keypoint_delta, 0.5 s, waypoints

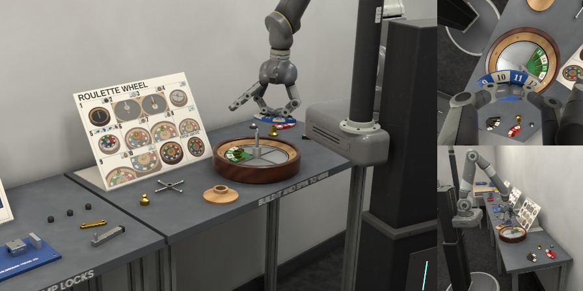R 172 515 1664, -4 100 3, -95 -5 31, 0, tips 0 -11 158, 30 127 155, 0 7 160, -30 126 155. Base. Camera 701, 0 35 94, 100 0 0

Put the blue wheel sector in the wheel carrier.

R449523465500500499498500487t500513492i500501499m500480485r500500500 B500500500
